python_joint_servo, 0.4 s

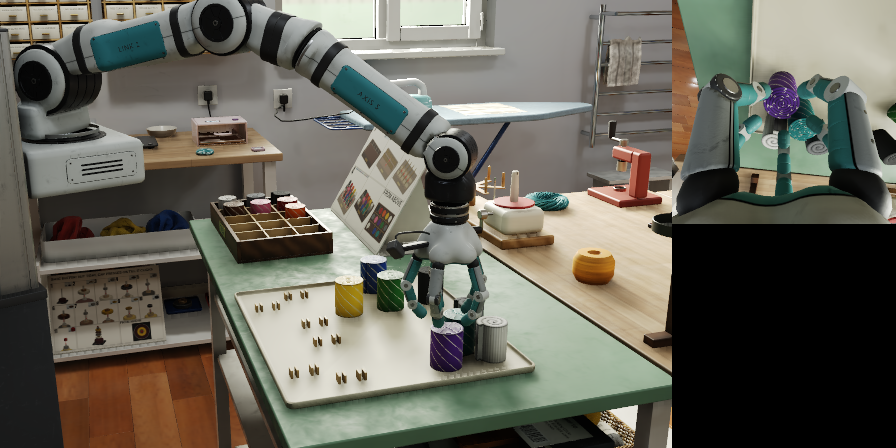R joints 56 68 56 0 56 -84, 454 -580 900, 0 0 -100, 88 48 0, 60, tips 0 -38 146, 36 -12 147, 22 30 146, -23 31 147, -36 -12 146. Torso joints 780. Base. Camera -382 -1441 1396, 56 78 -28, 81 -59 -1
arm.servo_j([0.973, 1.184, 0.974, -0.001, 0.983, -1.472])
arm.gripper.move(0.060)
arm.move_thumb(0.000, -0.038, 0.146)
arm.move_index(0.036, -0.012, 0.147)
arm.move_middle(0.022, 0.030, 0.146)
arm.move_ring(-0.023, 0.031, 0.147)
arm.move_little(-0.036, -0.012, 0.146)
torso.move(0.780)
base.move(0.000, 0.000, 0.000)

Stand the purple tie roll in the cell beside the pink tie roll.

arm.servo_j([0.977, 1.209, 0.955, -0.002, 0.978, -1.466])
arm.move_thumb(0.000, -0.037, 0.146)
arm.move_index(0.036, -0.011, 0.146)
arm.move_little(-0.035, -0.012, 0.146)
